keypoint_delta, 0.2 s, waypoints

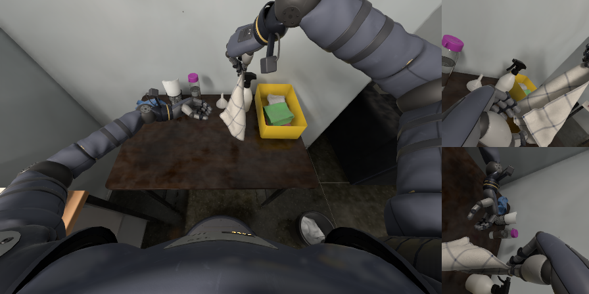R 66 253 449, 21 86 46, -94 5 34, 0, tips 14 43 125, 22 51 126, 4 49 127, -13 47 121, -28 49 109. L -57 428 435, 92 29 -27, -28 -1 -96, 32, tips 15 -23 124, 21 -70 125, 4 -70 126, -12 -71 122, -28 -73 110. Base. Head 0 57. Camera 1300, 0 84 54, 100 0 0

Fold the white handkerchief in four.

R506499500489500507488500503t502519494i498490496m500494497r500500500l500500500 L501500499501500505499500496t500500500i500500500m500500500r500500500l501499499 B500500501
